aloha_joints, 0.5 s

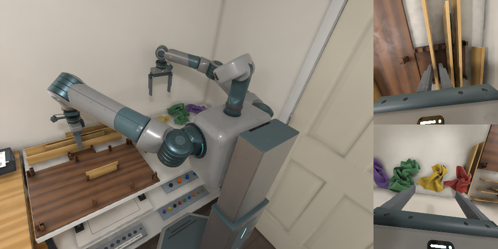R joints 99 16 -86 68 -84 99 -127, 718 -80 251, 0 0 -100, 0 100 0, 128. L joints -66 144 21 76 133 -48 -79, 677 459 34, 0 0 -100, 100 1 0, 20. Torso joints 680. Base. Camera -352 576 855, 63 -55 -56, -59 -80 12
[-1.147, 2.509, 0.367, 1.323, 2.315, -0.845, -1.385, 0.16, 1.731, 0.277, -1.497, 1.182, -1.475, 1.736, -2.222, 1.00, 0.680, 0.000, 0.000, 0.000]

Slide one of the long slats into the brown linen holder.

[-1.149, 2.509, 0.369, 1.319, 2.316, -0.849, -1.388, 0.00, 1.731, 0.276, -1.497, 1.182, -1.475, 1.736, -2.222, 1.00, 0.680, 0.000, 0.000, 0.000]
